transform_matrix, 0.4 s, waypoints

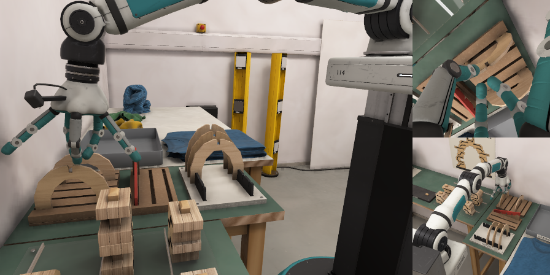R 832 -58 135, 13 -2 -99, -13 -99 0, 20, tips 0 -18 146, 113 -37 129, 10 15 147, -10 14 147, -112 -37 129. Base. Camera 781 525 320, -35 -90 -26, -93 36 2
matrix: 0.983 -0.127 0.129 0.832 -0.126 -0.992 -0.015 -0.058 0.130 -0.001 -0.991 0.135; gripper: 0.020; thumb: 0.000 -0.018 0.146; index: 0.113 -0.037 0.129; middle: 0.010 0.015 0.147; ring: -0.010 0.014 0.147; little: -0.112 -0.037 0.129
base: 0.000 0.000 0.000

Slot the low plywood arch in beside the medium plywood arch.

matrix: 0.984 -0.118 0.136 0.832 -0.117 -0.993 -0.019 -0.058 0.138 0.003 -0.990 0.117; gripper: 0.019; thumb: 0.000 -0.018 0.147; middle: 0.010 0.014 0.147; ring: -0.010 0.013 0.147; little: -0.113 -0.037 0.130
